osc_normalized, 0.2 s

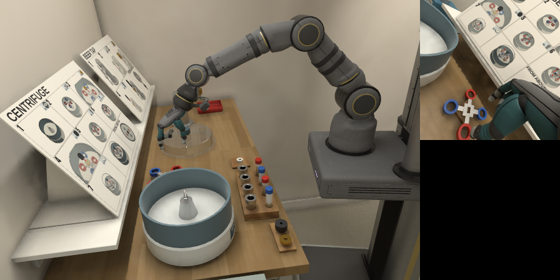R 609 138 134, -1 0 -100, 89 46 0, 35, tips 13 7 105, 13 72 106, 5 37 62. Base. Camera 339 905 563, 17 -87 -47, -99 -15 -9

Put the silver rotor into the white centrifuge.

[0.070, 0.037, -0.151, -0.003, -0.008, -0.012, 0.18, 0.000, 0.022, 0.000, 0.000, 0.001, -0.006, 0.000, 0.000, 0.000, 0.000, 0.000, 0.000]
